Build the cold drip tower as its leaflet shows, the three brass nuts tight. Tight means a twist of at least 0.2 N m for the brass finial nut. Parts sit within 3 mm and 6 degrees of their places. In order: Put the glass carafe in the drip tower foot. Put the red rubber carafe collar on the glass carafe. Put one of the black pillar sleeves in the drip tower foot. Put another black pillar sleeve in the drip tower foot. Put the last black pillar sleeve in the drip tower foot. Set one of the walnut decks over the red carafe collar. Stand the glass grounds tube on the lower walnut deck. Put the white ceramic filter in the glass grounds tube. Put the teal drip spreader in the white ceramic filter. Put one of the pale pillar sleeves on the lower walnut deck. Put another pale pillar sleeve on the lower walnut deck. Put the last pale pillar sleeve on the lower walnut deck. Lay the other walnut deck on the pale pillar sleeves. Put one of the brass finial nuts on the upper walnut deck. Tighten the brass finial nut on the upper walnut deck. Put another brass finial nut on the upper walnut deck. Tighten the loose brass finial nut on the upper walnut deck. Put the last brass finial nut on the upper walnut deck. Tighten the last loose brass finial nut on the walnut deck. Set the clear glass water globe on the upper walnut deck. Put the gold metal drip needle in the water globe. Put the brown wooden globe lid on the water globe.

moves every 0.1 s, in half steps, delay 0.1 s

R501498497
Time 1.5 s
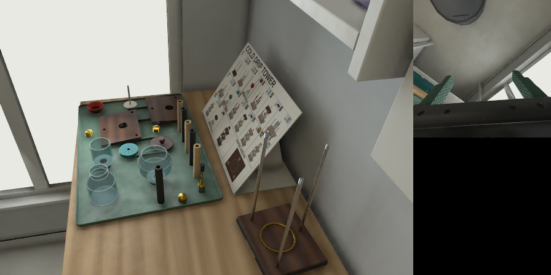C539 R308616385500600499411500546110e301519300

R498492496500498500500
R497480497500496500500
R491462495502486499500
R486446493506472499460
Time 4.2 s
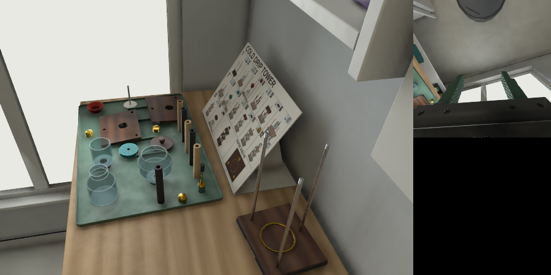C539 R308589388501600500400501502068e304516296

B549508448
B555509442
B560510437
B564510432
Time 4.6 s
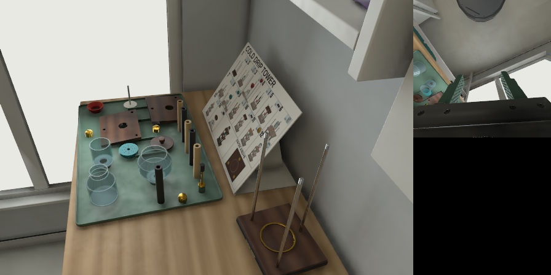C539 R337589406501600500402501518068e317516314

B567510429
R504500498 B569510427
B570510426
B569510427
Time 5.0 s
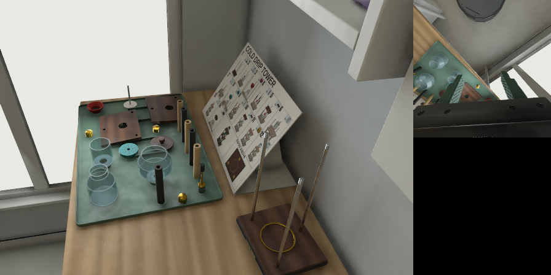C539 R378590422501600499408501538068e338516336

B567510429
B565510431
B562509435
B557509440
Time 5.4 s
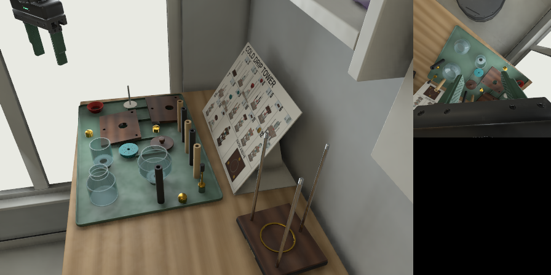C539 R422590429500600499418501557068e365516353

B550508446
B543507453
B536506462
B529506470
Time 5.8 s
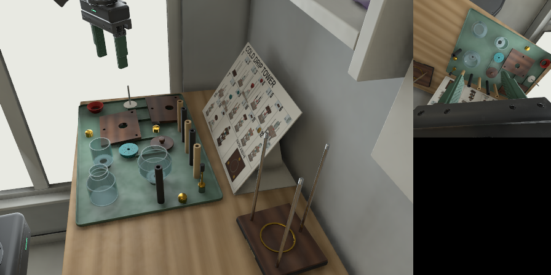C539 R457590427500600499429501570068e391516362

B521504478
B512503487
hold
hold
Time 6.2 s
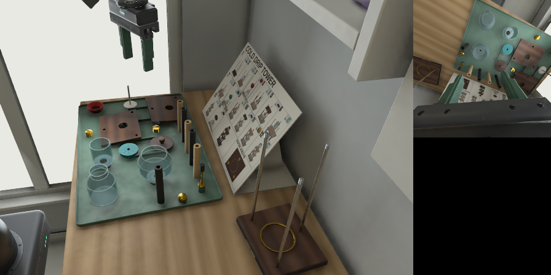C539 R466590425500600499432501573068e397516364

hold
hold
R492510493
R481522487500496500500
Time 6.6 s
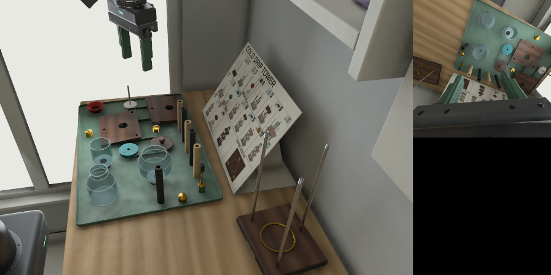C539 R465590425500600499432501573068e397516364

R468540479502486499500
R461560472503472501500
R451574465504454500500
R446584463506440499500
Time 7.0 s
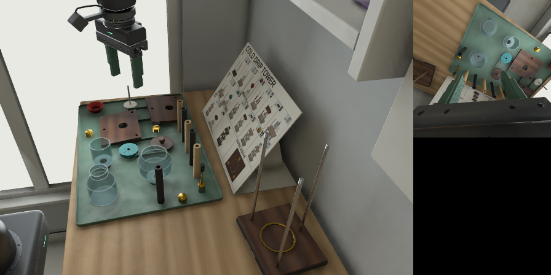C539 R458601421500600501421500562068e393516360

R448590464506432499500
R453592469506430499500
R457592474508430498500
R458592475508432498500
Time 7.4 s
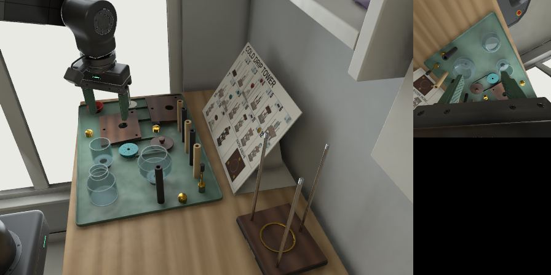C539 R446623413499600506400498509068e389515355

R459594479508438498500
R466592485508448498500
R475580489506464499500
R484566494502478499500
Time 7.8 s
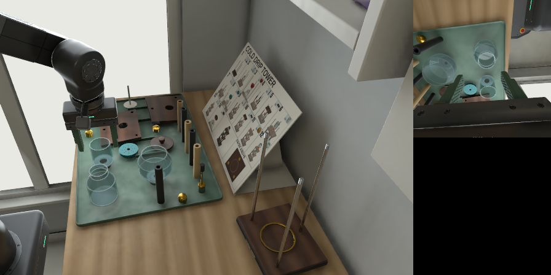C539 R438642410497599511404500471068e394516362

R491546495502490499500
R496528495502496499500
R498512496
hold
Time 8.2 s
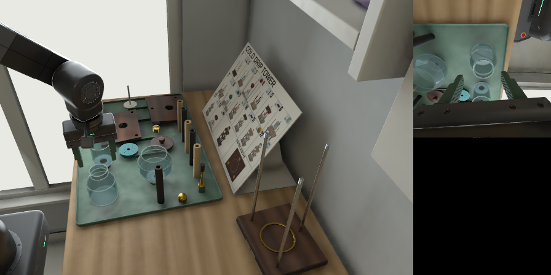C539 R437650409497599511406501466068e397517367

hold
hold
R499508498
R497520499
R495536498
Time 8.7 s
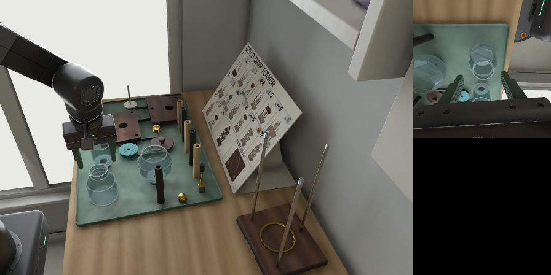C539 R437651409497599511406501466068e397517368

R495544498
R496538500
R498526501
hold
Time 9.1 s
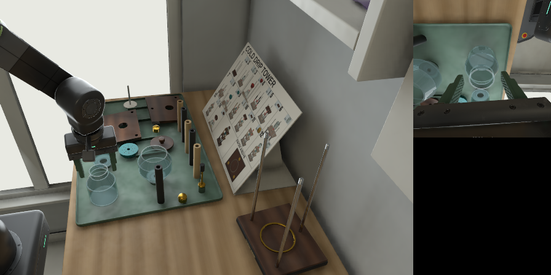C539 R436659410497599511406501466068e402519376

R499502498
hold
R499500498500500500460
R499500498500500500460
R499500498500500500460
hold
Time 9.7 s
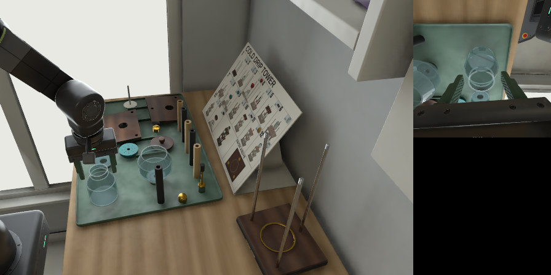C539 R436660410497599511406501466068e403520377

hold
R499498498501500502460
R500498500500500500490
R500498500500500500490
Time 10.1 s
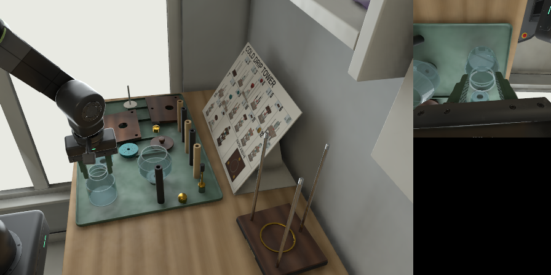C539 R436660410496599511406500466048e403520377

R499500498500500500490
hold
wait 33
R500484500
R500466500
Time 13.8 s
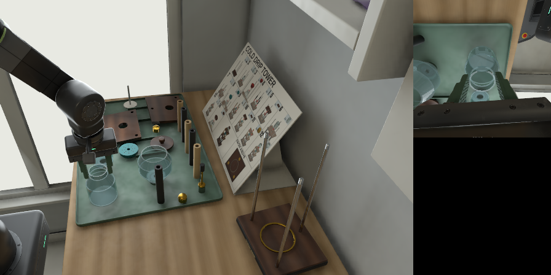C539 R436660410496599511406500466048e403519376

R501438497
R506414495
R524408489
R544414482
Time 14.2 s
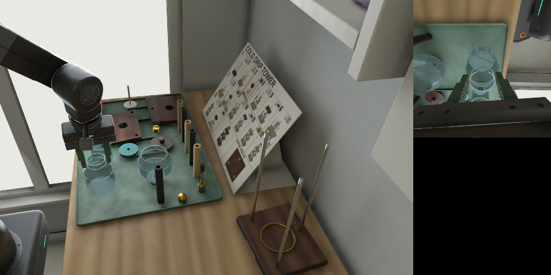C539 R436648409496599511406500466048e396516365

R572420469
R591422458500502500500
R600430454497510499500
R602436453495520498500
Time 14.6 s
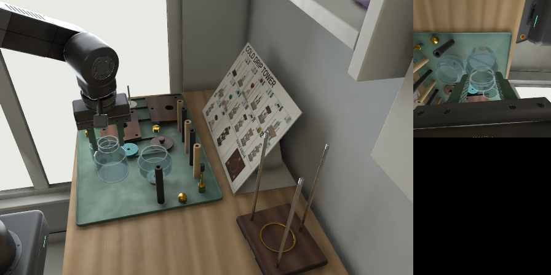C539 R450630403496599512406500466048e391515356

R604442454492530497500
R610444452491538495500
R613450448492544493500
R614456445492544493500
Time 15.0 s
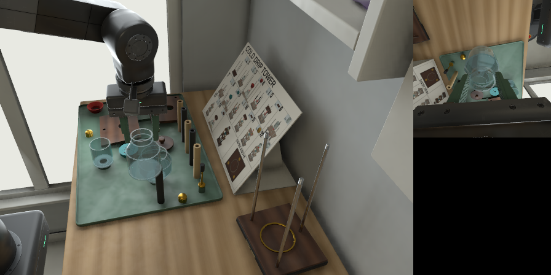C539 R473617393499600507401500486048e397516358

R616466446495542494500
R620474449497540495500
R621482453501536497500
R621490457503530497500
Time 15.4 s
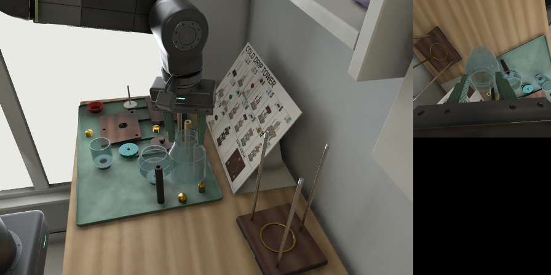C539 R498609382505600503402504518048e410518361

R622506464504524498500
R618522470506520499500
R612546481507516501500
R604566492507514501500
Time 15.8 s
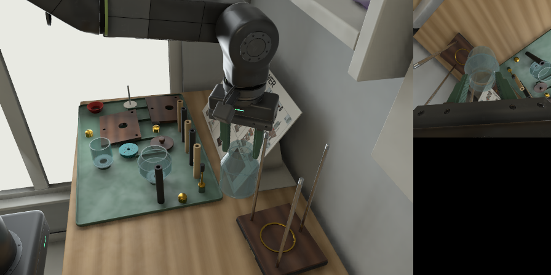C539 R527611373506600506407503538048e437529363

R589588501507510501500
R572602504506506499500
R551610510
R533612514
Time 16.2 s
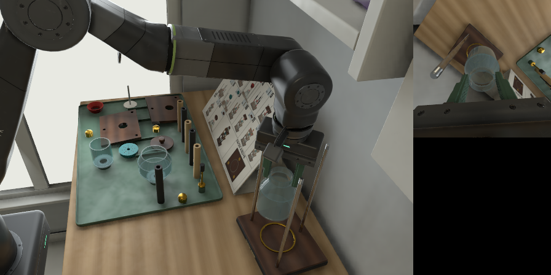C539 R544627373505599510410500543048e453539365

R517598514
R507580510
R501554506
R498532505
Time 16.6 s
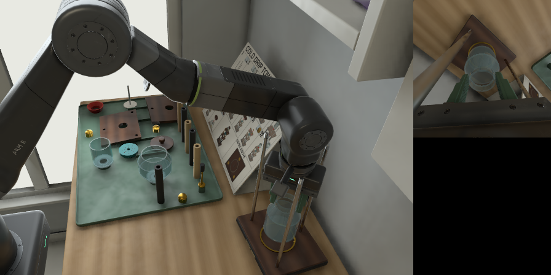C539 R549649375505599510410500544048e463548367

R497514503
hold
hold
hold
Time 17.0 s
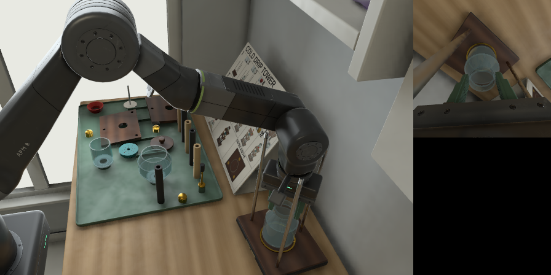C539 R549653376505599510410500544048e464550368

hold
hold
R498496501
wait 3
R497500499
R499506498
R501508497
R499510498
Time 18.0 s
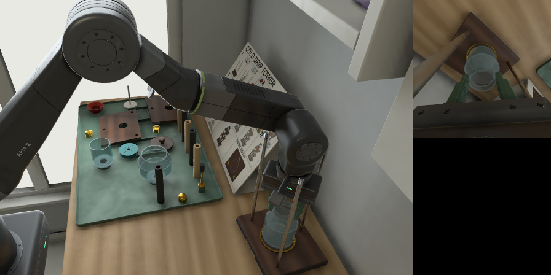C539 R549654376505599510410500543048e464550368

R497508499502500499500
R497506499
R497502499
R497502499
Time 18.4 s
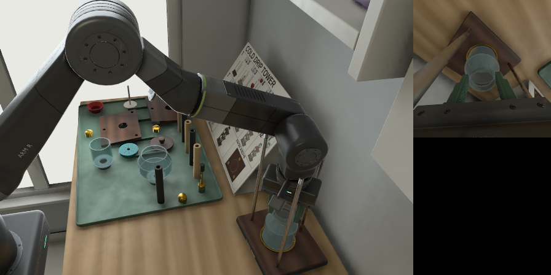C539 R550656376506599511410500543048e465551368

R497502499
hold
R498504501
hold
hold
R498498501
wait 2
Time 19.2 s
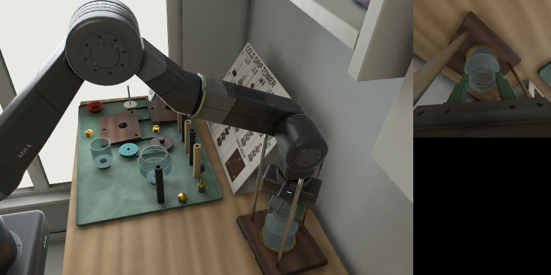C539 R550656376506599511410500543048e465552368

R497498499
R497498499500500500514
R497498499500500500512
hold
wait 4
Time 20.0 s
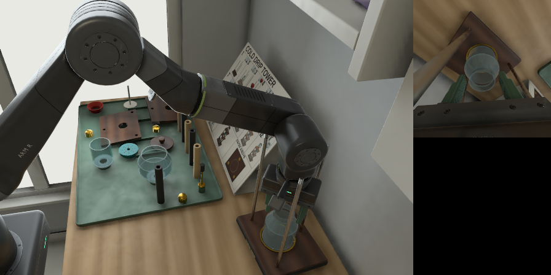C539 R550656376506599511410500543060e465551368

hold
R497488497
R494472496
R490442493
R486414493500498500500
R480394496500494500500
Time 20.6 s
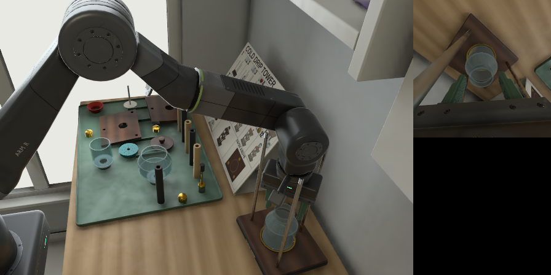C539 R549650375506599511410500543060e463548367

R471388500500490500500
R455400508500488500500
R439420515498488501500
R420438526499484503500
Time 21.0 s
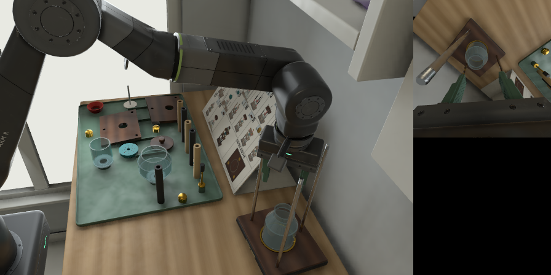C539 R543628375505599511407501538060e451538365

R403448534501482502500
R392458543500480500500
R386468553500478500500
R386480564501476502500
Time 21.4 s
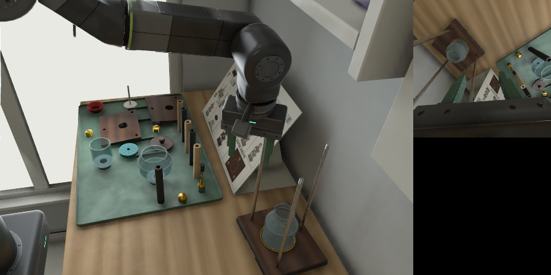C539 R520615384503599511403501523060e428525365

R390486568501476502500
R397492574501476502500
R400498579501476502500
R403502582500474500500
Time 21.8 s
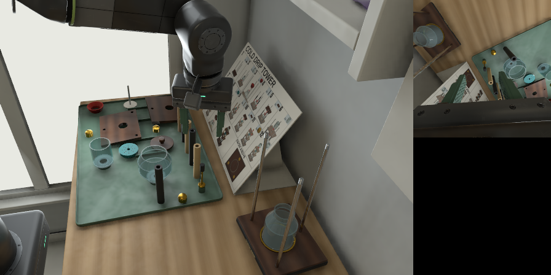C539 R499613397501599512400500508060e416520366

R407504585500474500500
R410506588501476502500
R415510592501476502514
R416514596501476502500
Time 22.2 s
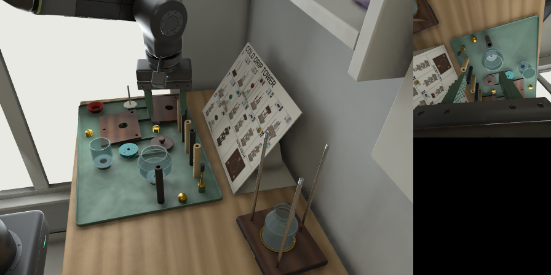C539 R479614415499599511401500489060e406518367

R420516599503476501500
R423518600503478501500
R427520600500478500500
R431522603500478500500
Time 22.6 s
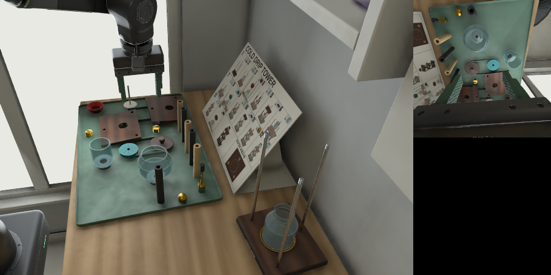C539 R462617436497599511404500472074e402518373

R430524605503480501500
R428526606503480501500
R425528605501480502500
R427530604501482502500
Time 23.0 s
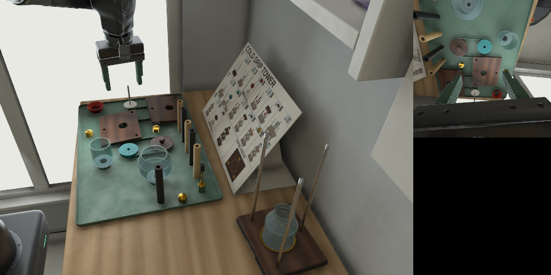C539 R446622459496599510410500457074e401522385

R428532602503486501500
R431536598503488501500
R434542596503490501500
R438552595503492501500
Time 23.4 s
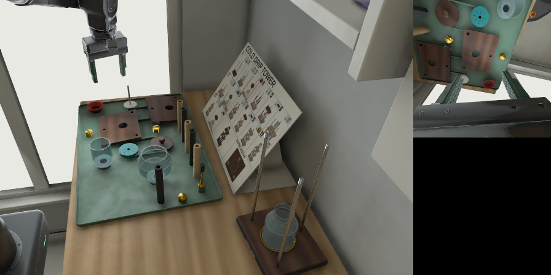C539 R431630480494599509416500446074e399528400

R440560589
R444574579
R448586568
R453596557
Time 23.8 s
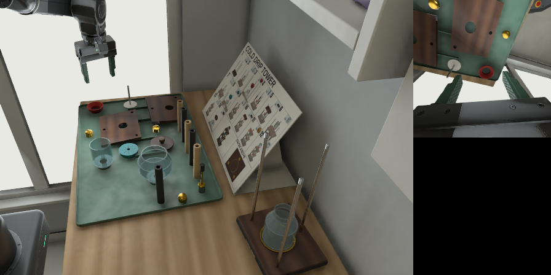C539 R416645501493599510418500443074e394541421

R458596548500500500500
R466586536
R476570524
R485548516503500501500
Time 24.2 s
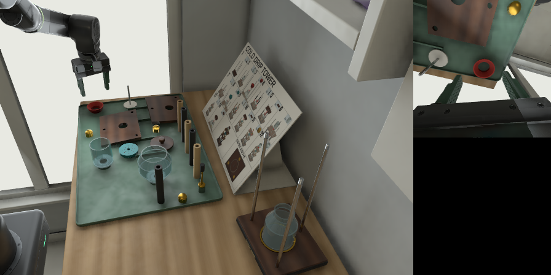C539 R408664511494599509418500443074e391553433

R491528509
R496512502
hold
hold
